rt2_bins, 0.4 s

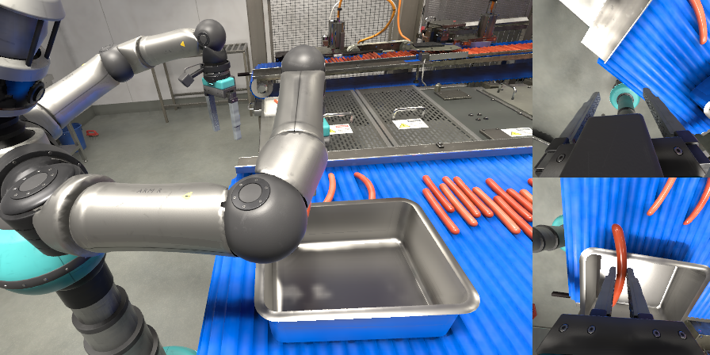R 382 -304 160, 0 0 -100, 75 -66 -1, 18. L 435 6 184, 0 0 -100, 0 -100 0, 80. Camera 5 -622 510, 56 63 -54, 71 -70 -8

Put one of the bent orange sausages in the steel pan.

0 91 90 120 127 127 124 206 128 128 128 128 128 128 0
